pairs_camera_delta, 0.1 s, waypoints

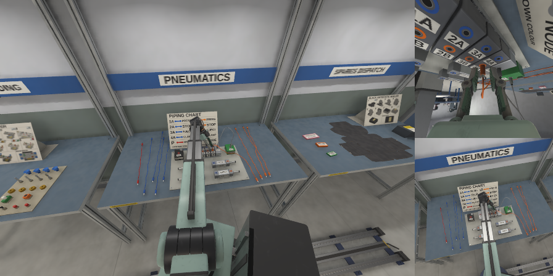R 27 65 1103, 50 81 31, 50 -56 66, 25. Base. Camera 852, 0 -76 -65

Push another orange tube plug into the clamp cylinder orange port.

position x=-13 y=-43 z=-33 rotation rx=+1.5 ry=-8.2 rz=-2.6 | base forward=+0 left=+0 turn_left=+0.0
